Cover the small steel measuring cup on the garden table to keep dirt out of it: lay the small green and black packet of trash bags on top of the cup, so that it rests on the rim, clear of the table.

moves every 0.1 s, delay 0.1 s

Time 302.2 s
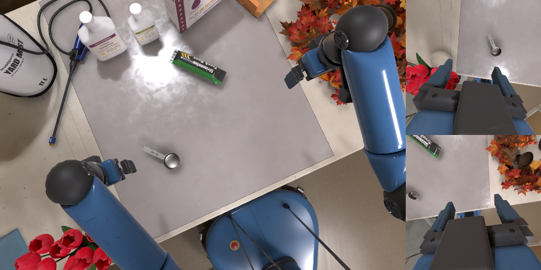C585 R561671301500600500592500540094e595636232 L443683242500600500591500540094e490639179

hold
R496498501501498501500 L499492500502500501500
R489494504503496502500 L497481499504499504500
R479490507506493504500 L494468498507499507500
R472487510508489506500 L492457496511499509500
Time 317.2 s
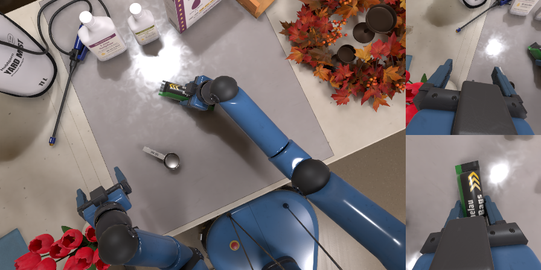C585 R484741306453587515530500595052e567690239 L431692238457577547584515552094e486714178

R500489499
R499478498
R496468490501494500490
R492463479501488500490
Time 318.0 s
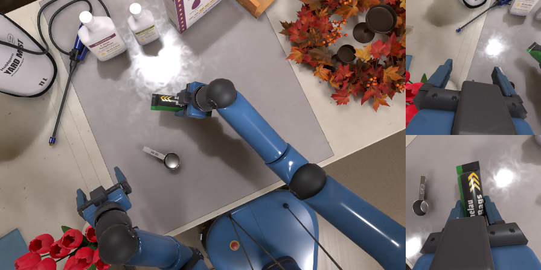C585 R478725289450587503505499600050e564693233 L431692238457577547584515552094e486714178

R487499458499484500500
R489498464499487500500
R492498474500491500500
R495499482500494500500
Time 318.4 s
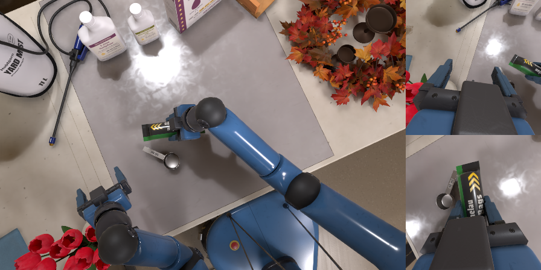C585 R473724272451587491483500598050e562694229 L431692238457577547584515552094e486714178

R498499491500496500500
hold
hold
R500499489
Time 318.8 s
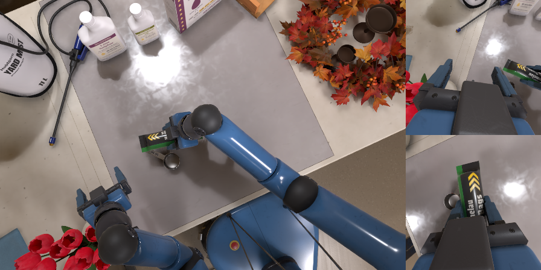C585 R472725269452587489478500598050e562694228 L431692238457577547584515552094e486714178

R499501476
R497505466
R497508462499500500500
R498512470
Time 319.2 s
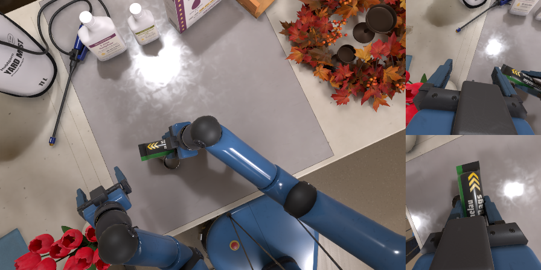C585 R471726257451587489478500598050e563701220 L431692238457577547584515552094e486714178

R500515482
R500512492
R500508498
R500503500
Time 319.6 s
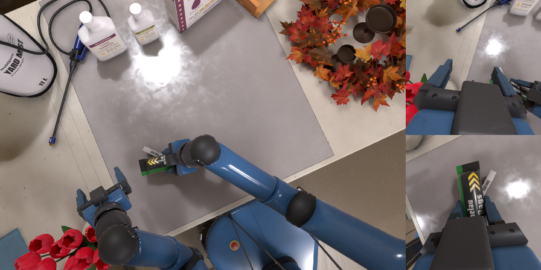C585 R470732250452587489478501598050e565703217 L431692238457577547584515552094e486714178

hold
hold
hold
R500499500
hold
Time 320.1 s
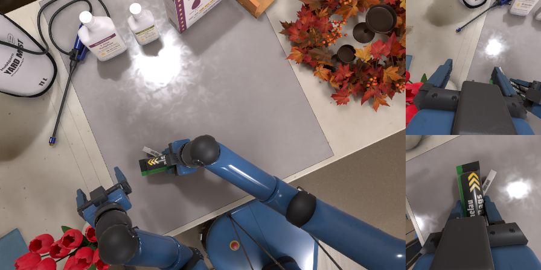C585 R470732250452587489478501598050e565703217 L431692238457577547584515552094e486714178

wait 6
R500500500500500500530
hold
hold
hold
hold
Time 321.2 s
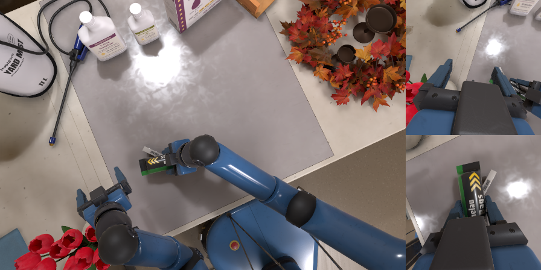C585 R470732250452587489478501598068e564703217 L431692238457577547584515552094e486714178

hold
R502498500
R506492501
R510484503
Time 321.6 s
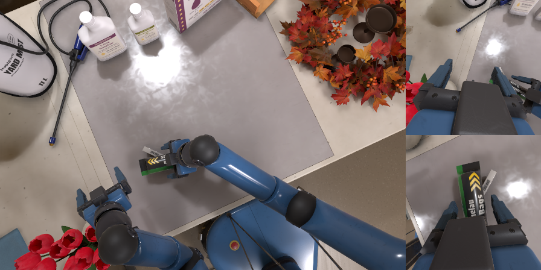C585 R471732250452587489478501598080e565704217 L431692238457577547584515552094e486714178

R513474503
R515467503
R514462503
R511461502500500500500
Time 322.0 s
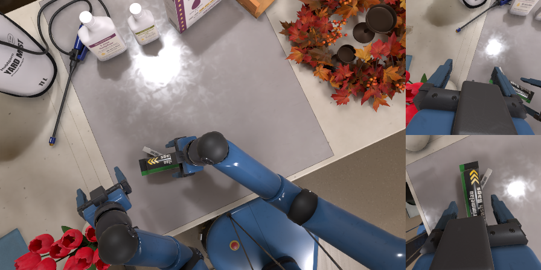C585 R477719252451587489478500598080e565703219 L431692238457577547584515552094e486714178

R508466501
R506472501
R504479501
R503486501
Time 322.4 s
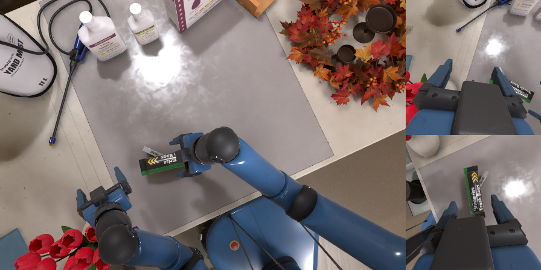C585 R480705253451587489478500598080e563700222 L431692238457577547584515552094e486714178

hold
R501498500
hold
hold
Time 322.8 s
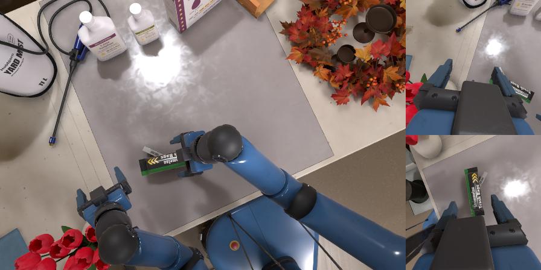C585 R481703253451587489478500598080e563699223 L431692238457577547584515552094e486714178

hold
hold
hold
hold
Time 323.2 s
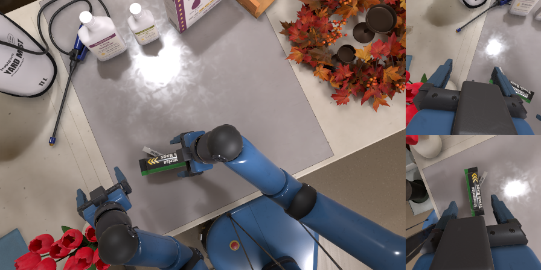C585 R481703253451587489478500598080e563699223 L431692238457577547584515552094e486714178

hold
hold
hold
hold
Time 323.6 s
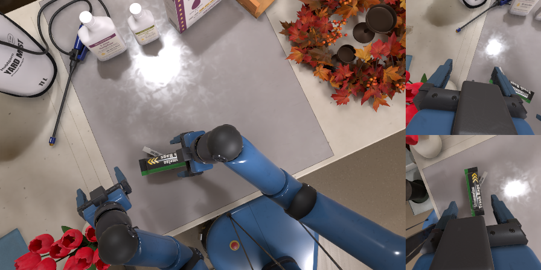C585 R481703253451587489478500598080e563699223 L431692238457577547584515552094e486714178

done
